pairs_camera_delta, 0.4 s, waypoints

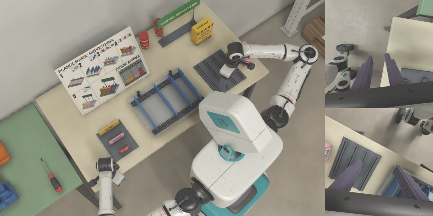R 309 -136 1854, 3 39 92, -58 76 -30, 85. L -219 329 1792, 3 39 92, -79 -56 26, 30. Base. Camera 1852, -3 -39 -92

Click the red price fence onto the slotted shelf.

R: position x=+1 y=+0 z=+1 rotation rx=+0.0 ry=+0.0 rz=-0.1 | L: position x=+0 y=-1 z=+0 | base forward=-1 left=+0 turn_left=-5.4
